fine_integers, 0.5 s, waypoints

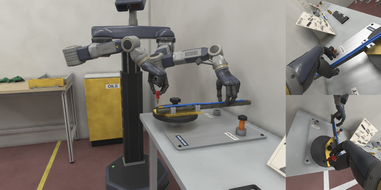R 546 7 154, 0 0 -100, 48 88 0, 12, tips 15 33 124, 24 59 125, 5 62 125, -10 43 56, -22 42 51. L 631 287 112, 1 0 -100, -100 1 -1, 39, tips 15 -20 124, 24 -74 125, 6 -74 125, -10 -40 66, -22 -40 59. Base. Camera 1326 -241 345, -94 22 -24, 23 97 -1
54568,702,15440,-7787,-30420,-26,1201,1476,3315,12403,2425,5862,12529,523,6170,12494,-997,4295,5581,-2172,4151,5116,63060,28697,11166,-22119,22237,-90,3852,1511,-2040,12403,2384,-7378,12518,633,-7406,12547,-985,-4014,6643,-2160,-3955,5909,0,0,0

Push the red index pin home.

54562,712,15447,-7786,-30419,-28,52,1778,5822,11402,2137,4562,12030,527,4955,11979,-1007,4317,5539,-2105,4065,5199,63053,28761,10257,-22125,22228,-89,3786,1516,-1974,12403,2384,-7322,12517,661,-7290,12518,-987,-4020,6673,-2133,-3950,5849,0,2,-1
